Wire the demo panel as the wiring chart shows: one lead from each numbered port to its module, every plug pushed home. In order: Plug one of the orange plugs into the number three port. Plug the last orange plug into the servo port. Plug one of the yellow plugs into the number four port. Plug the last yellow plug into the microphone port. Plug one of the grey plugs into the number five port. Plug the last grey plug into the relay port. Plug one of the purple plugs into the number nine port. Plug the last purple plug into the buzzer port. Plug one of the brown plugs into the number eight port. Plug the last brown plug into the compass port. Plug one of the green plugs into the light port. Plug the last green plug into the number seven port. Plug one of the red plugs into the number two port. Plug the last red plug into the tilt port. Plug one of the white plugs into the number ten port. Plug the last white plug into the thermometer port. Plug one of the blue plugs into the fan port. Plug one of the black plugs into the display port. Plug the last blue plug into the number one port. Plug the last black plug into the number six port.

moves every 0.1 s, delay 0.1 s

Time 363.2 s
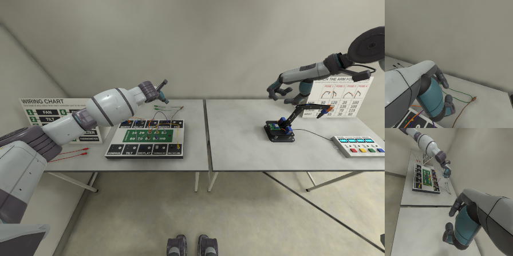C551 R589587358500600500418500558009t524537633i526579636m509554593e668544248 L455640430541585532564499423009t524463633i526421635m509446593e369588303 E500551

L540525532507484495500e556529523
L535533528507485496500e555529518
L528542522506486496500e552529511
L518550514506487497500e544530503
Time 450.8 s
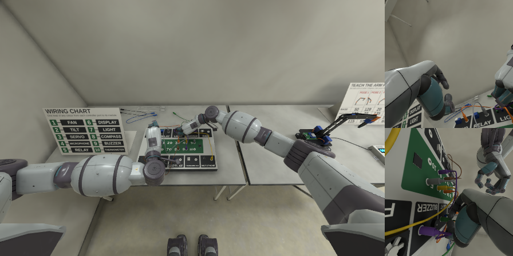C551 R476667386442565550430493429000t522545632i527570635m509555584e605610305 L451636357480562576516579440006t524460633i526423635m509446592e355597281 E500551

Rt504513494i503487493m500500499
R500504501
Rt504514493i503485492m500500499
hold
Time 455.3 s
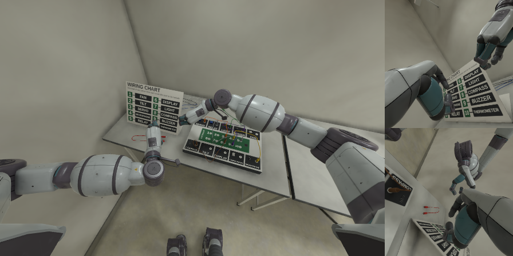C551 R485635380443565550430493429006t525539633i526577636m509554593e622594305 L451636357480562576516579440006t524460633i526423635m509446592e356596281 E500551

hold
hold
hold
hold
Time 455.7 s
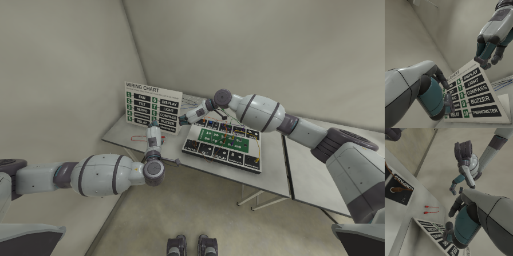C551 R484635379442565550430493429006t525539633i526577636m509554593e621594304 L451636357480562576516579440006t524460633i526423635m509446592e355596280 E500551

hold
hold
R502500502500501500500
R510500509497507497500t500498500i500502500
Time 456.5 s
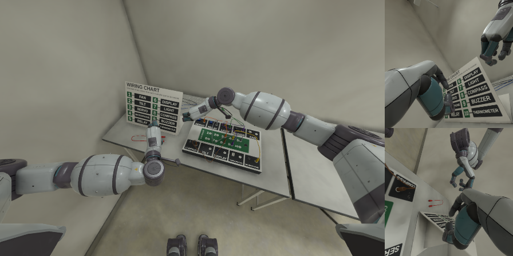C551 R492636386456572554418493443008t524538633i526579636m509554593e624589304 L451636357480562576516579440006t524460633i526423635m509446592e355596280 E500551

R519499516493517495500
R518500515492517496500
R517500514492517496500
R517501514492517496500
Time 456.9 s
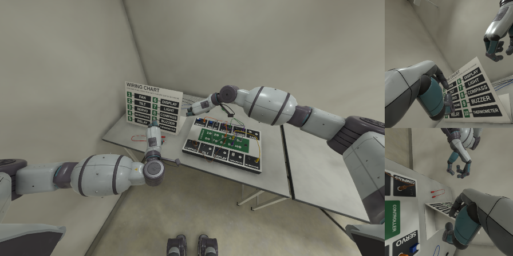C551 R501637393474580554407493465008t524538633i526579636m509554593e627581306 L451636357480562576516579440006t524460633i526423635m509446592e355596280 E500551

R516500514492517496500
R516501513492517497500
R515500513492517498500
R515500513492518499500
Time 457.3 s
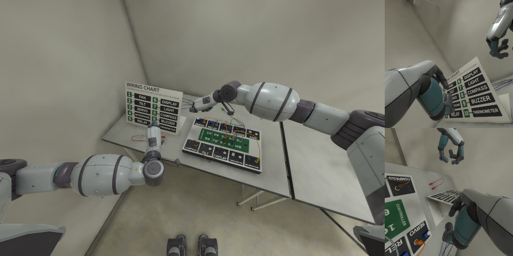C551 R508637398491587549401495489008t524538633i526579636m509554593e627577308 L451636357480562576516579440006t524460633i526423635m509446592e355596280 E500551

R515500512492518499500e499492504
R515501512492517499500
R514500512492517500500
R514502511492517500500
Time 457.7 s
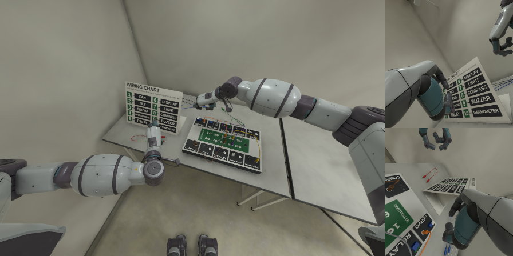C551 R515638403502592539401496514008t524538633i526579636m509554593e627574309 L451636357480562576516579440006t524460633i526423635m509446592e355596280 E500551

R514501511492517500500
R514500511492517501500
R513500511493518502500
R514501511493518502500
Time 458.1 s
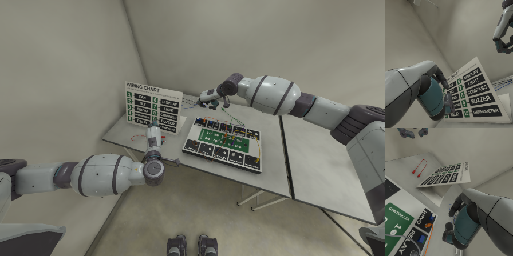C551 R521638407509596526408498538008t524538633i526579636m509554593e626574310 L451636357480562576516579440006t524460633i526423635m509446592e355596280 E500551

R514501511493517503500
R514501511494517503500
R514502510494517503500e500499501
R514502510494517504500e500499501
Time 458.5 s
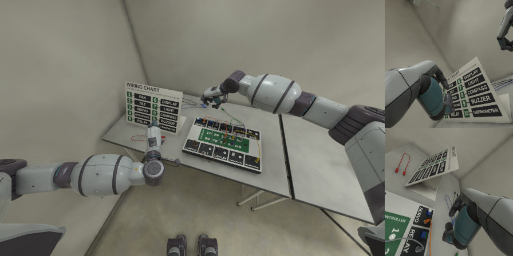C551 R527639411510599514420499560008t524538633i526579636m509554593e626574310 L451636357480562576516579440006t524460633i526423635m509446592e355596280 E500551

R514501511494518505500
R514501510495518505500
R514501510495517505500
R514502510496517505500
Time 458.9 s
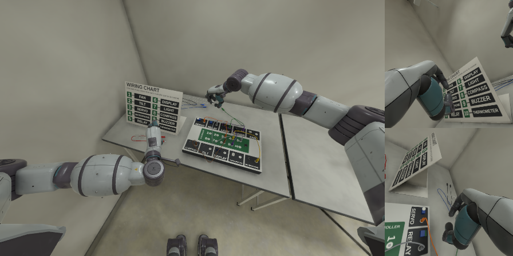C551 R532639415505600504438500578008t524538633i526579636m509554593e626574310 L451636357480562576516579440006t524460633i526423635m509446592e355596280 E500551

R514502510496518505500
R513502509496518505500
R514501510497518506500
R514502510498517506500
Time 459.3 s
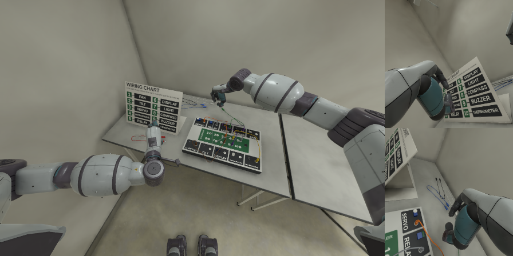C551 R537640419497600497459502591008t524538633i526579636m509554593e626576309 L451636357480562576516579440006t524460633i526423635m509446592e355596280 E500551

R514503509498517506500e503502496
R513503509498517507500
R514502509499518507500
R514504509499518507500
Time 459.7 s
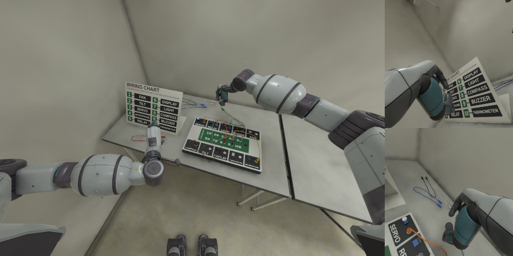C551 R543641423486599496483502598008t524538633i526579636m509554593e627578308 L451636357480562576516579440006t524460633i526423635m509446592e355596280 E500551

R514503509500518507500
R514504510500518506500
R514504510501518506500
R514505509502517507500
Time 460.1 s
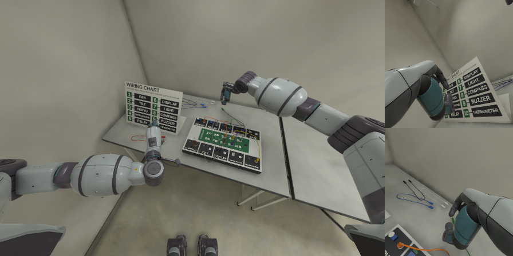C551 R548642427475597500508502600008t524538633i526579636m509554593e627581306 L451636357480562576516579440006t524460633i526423635m509446592e355596280 E500551

R514505509502517507500
R514505509502518506500e501507495
R514507509503518506500
R514508510504518506500
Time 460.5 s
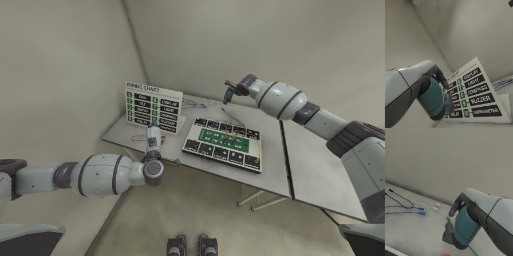C551 R553644431467594509533502595008t524538633i526579636m509554593e628585304 L451636357480562576516579440006t524460633i526423635m509446592e355596280 E500551

R514510509504518506500
R513510509504518506500
R512513509504518506500
R510515508505518505500
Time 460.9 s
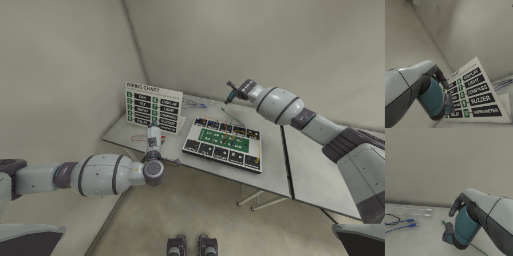C551 R559647436462589523555502583008t524538633i526579636m509554593e627590301 L451636357480562576516579440006t524460633i526423635m509446592e355596280 E500551

R509518506506518504500
R508520505506518504500e489519496
R506523504506517504500
R504525503507517504500
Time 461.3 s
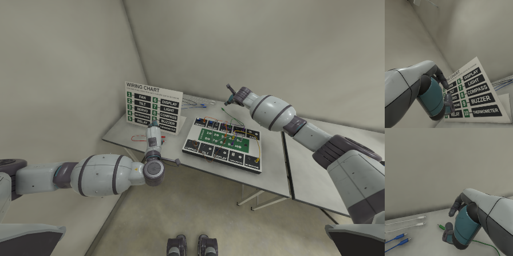C551 R563654439463584539574501567008t524538633i526579636m509554593e623598299 L451636357480562576516579440006t524460633i526423635m509446592e355597280 E500551

R502528501507518504500
R500530500507518503500
R499532499507518502500e475526498
R498534499506514501500e477522499
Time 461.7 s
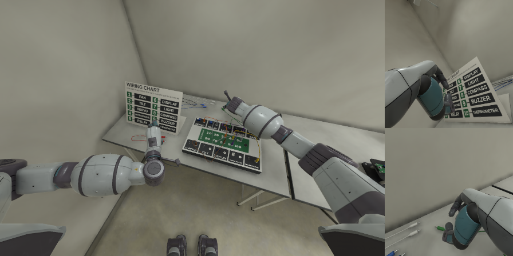C551 R564665440469578555588501547008t524538633i526579636m509554593e615608298 L451636357480562576516579440006t524460633i526423635m509446592e355596280 E500551

R498532499504509500500e480517499
R499522500502504500500
R500510500501502500500
hold
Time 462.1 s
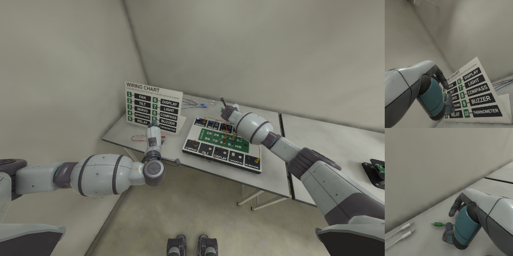C551 R564675441475574562593500537008t524538633i526579636m509554593e608615297 L451636357480562576516579440006t524460633i526423635m509446592e355596280 E500551

hold
R500500500
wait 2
R496502513
R492505524
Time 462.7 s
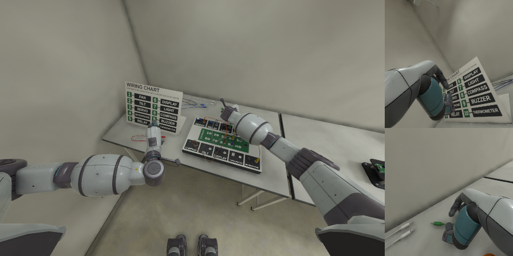C551 R564676441475574562593500537008t524538633i526579636m509554593e607616297 L451636357480562576516579440006t524460633i526423635m509446592e355596280 E500551

R489508527
R491512522
R495513513e483499511
R498514505
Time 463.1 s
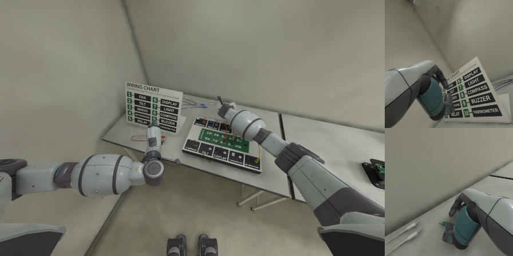C551 R561679450475575562593500537008t524538633i526579636m509554593e597615304 L451636357480562576516579440006t524460633i526423635m509446592e355596280 E500551

R501512501
R499510500
R500505500
R500505500
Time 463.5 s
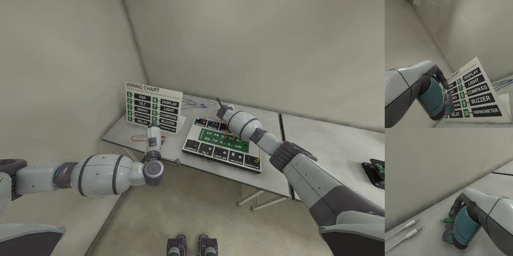C551 R560683452475574562593500537008t525538633i526579636m509554593e594616306 L451636357480562576516579440006t524460633i526423635m509446592e355596280 E500551

Rt498499501i499501500
hold
Rt498498501
hold
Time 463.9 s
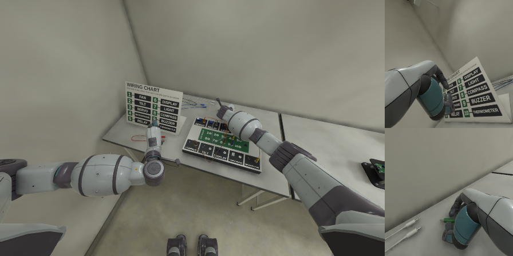C551 R560683452475574562593500537008t525538633i526579635m509554593e594616306 L451636357480562576516579440006t524460633i526423635m509446592e355597281 E500551

Rt497498501
hold
Rt498500501i500499500
Rt499504501i501496500
hold
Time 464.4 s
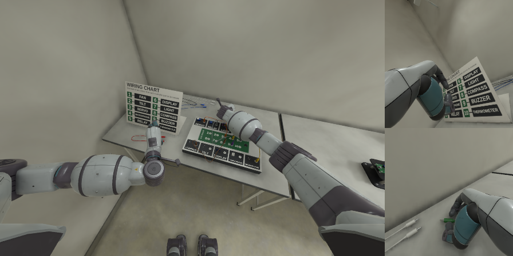C551 R560683452475574562593500537008t525538632i526579635m509554593e594616306 L451636357480562576516579440006t524460633i526423635m509446592e355597280 E500551

Ri501496501
Rt498502501i500496501
Ri500495500
Rt498503500i500495500
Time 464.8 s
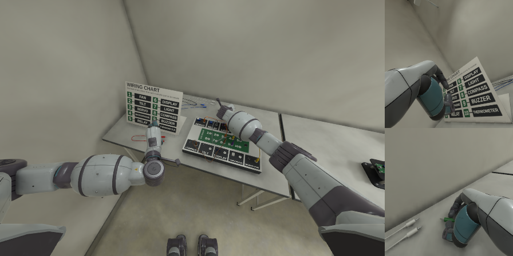C551 R560683452475574562593500537002t526542633i527574636m509554593e594616306 L451636357480562576516579440006t524460633i526423635m509446592e355597280 E500551

Rt498504500i500495500
Rt499503498i501497498m500500499
Rt499507497i501493496m500500496
R501504501t499511495i502489494
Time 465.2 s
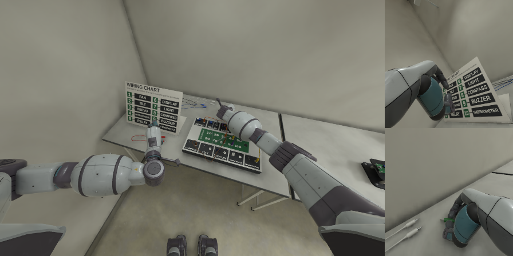C551 R560683452475574562593500537000t526543633i527570636m509554593e594616306 L451636357480562576516579440006t524460633i526423635m509446592e355597280 E500551

R501499501i502490495m500500496
R501494500m500500496
R501487500m500500496
R500481501t501507497i501494497m500500496
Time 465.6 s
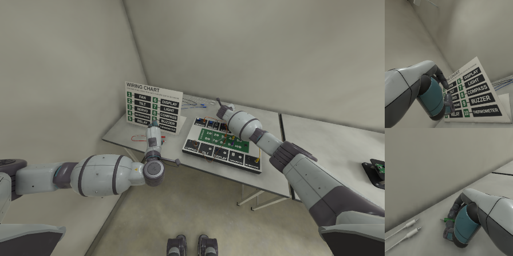C551 R560683451475575562593500537000t525543633i528569635m509554588e594616305 L451636357480562576516579440006t524460633i526423635m509446592e355596280 E500551

R500478500500499500500t500504498i500496498m500500496e510491501
R499479500i500496499m500500496e511491501
R501484500t500505498m500500496
R499494500
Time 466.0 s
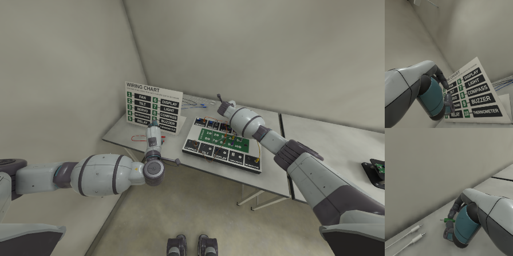C551 R560674452475574562593500537000t524543633i527569635m509554582e598613306 L451635357480561576516579441006t524460633i526423635m509446592e355596280 E500551

R500498500i501496498m500501498
hold
Rm500501499
hold
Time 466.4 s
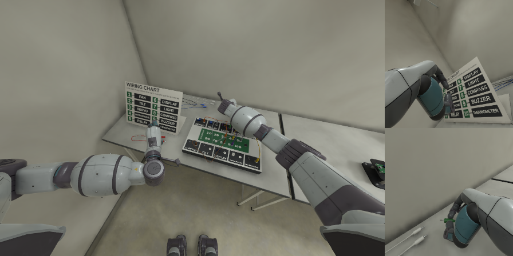C551 R560672452475574562593500537000t524543633i527569635m509555579e599613305 L451636357480562576516579440006t524460633i526423635m509446592e355596280 E500551

hold
hold
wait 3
R498485495496495498500 L502501502497502502500
R496470489492490497500 L503501504494504504500
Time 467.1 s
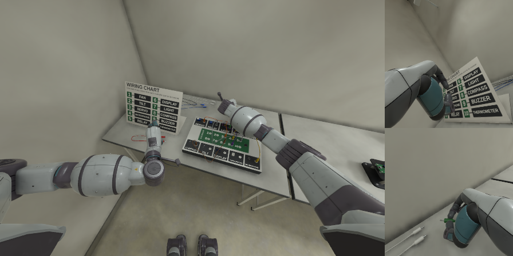C551 R560672451475575561593500538000t524543633i528569635m509556579e599613305 L451636357480562576515579440006t524460633i526423635m509446592e355596280 E500551

R496461486490487495500i501495498e530476500 L504500505493505504500
R495468482489486494500t501506497i501494497e527475501 L504502503492505504500
R494475480488486494500t501508497 L503502503493505504500
R492479479488486494500t501509496i501493496 L502500504493506505500
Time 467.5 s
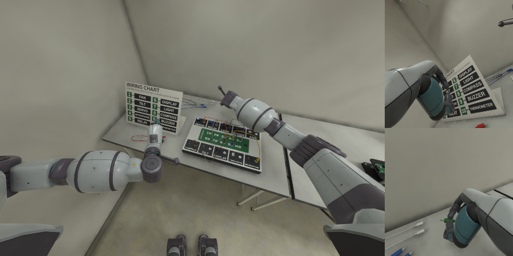C551 R558659445472584546585499553000t524543633i528569635m509556579e609605305 L452637359481568571506573432006t524460633i526423635m509446592e353593281 E500551

R492485478489485493500t501510496i501492496 L502502503494506505500
R492487477490485492500t502510495i502491495 L503500503494506504500
R493490477490486491500 L503500503495507503500
R493492477491486491500e512484501 L502500503495507504500
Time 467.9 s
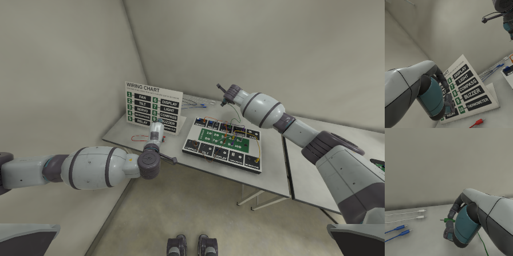C551 R555653434475592528572499569000t525543633i528569635m509556579e616599305 L454637360481572566496567426006t524460633i526423635m509446592e352589282 E500551

R493493478491486491500t501510495e511484502 L501501503495507504500
R492495478491486491500 L502501503496507504500
R492496478492486490500 L502501503496507503500
R492496479493486489500 L502500503497507503500
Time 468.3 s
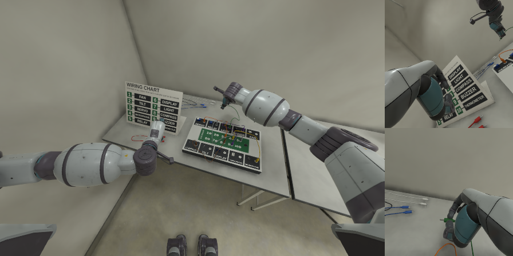C551 R552651425484598514558498582000t525543633i528569635m509556579e620593305 L455638361483575564484562423006t524460633i526423635m509446592e349585281 E500551

R493496479493486489500 L502500503497508503500e494486500
R493497480494486488500 L502501503497508503500
R493498480495486488500 L502500503498508503500
R492498479495487488500t500509496i500492496e503489503 L502501502498508503500
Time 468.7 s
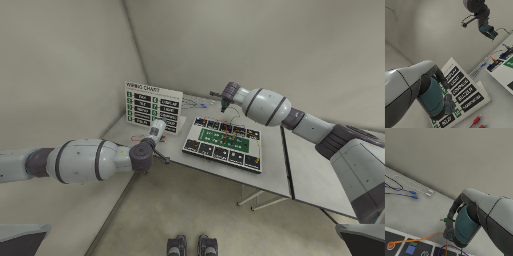C551 R550650415499600504540496591000t525543633i528569635m509556579e623590305 L456638362486577562473558423006t524460633i526423635m509446592e347580281 E500551

R492498479496487488500t500508496i500493496 L502501502499508503500
R492497479497487488500t501507497i501494497 L502500503499508502500
R492500479497487487500t501505497i501495497 L502502502499508502500
R492498480498487487500t501504498i501496498 L502501503500508502500
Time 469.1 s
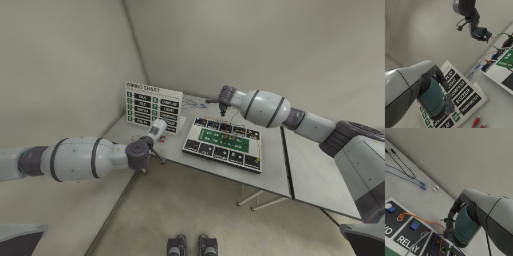C551 R548650407516599501522495597000t524543633i528569635m509556579e624586306 L457638363490577563462555426006t524460633i526423635m509446592e345576280 E500551

R492499479498487487500 L502501503500509502500
R492501478499487487500 L502501503500509501500
R492500477500487486500e501494502 L502500502501508501500
R491500477501487486500e501494503 L502501502502508501500
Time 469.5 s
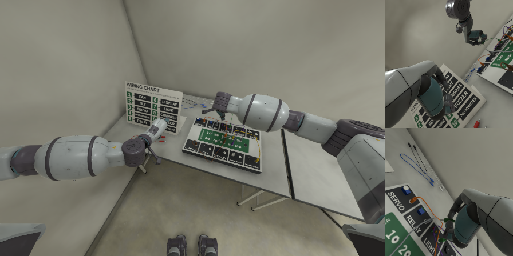C551 R545649398534594505502494600000t525543633i528569635m509556579e624585306 L458639364495577564452554431006t524460633i526423635m509446592e343574278 E500551

R491500477502488486500t500506498e501495502 L502501502502508501500
R491502476502488487500t501507497i501495497 L501501503502508500500
R491501475503488487500t500505498i500496498 L502499503503508500500
R491502474503487487500t501506497 L502501502503508500500
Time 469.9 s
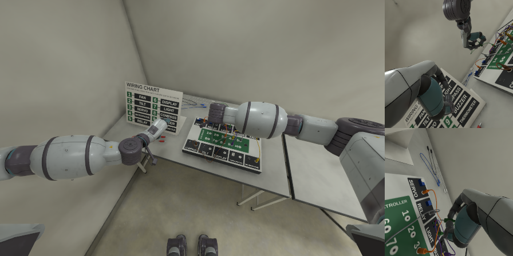C551 R542648389550585516483491598000t524543633i528569635m509556579e625583307 L459639365502574567444556439006t524460633i526423635m509446592e341572276 E500551

R491504472504487486500t501505498 L502502502503508499500
R491504472505488486500e498501502 L502501503503508499500
R490507470505488487500t501506497i501495497e497503502 L502501503504508499500
R489511470506488487500t501507497i501494497e496506501 L502501503504508498500
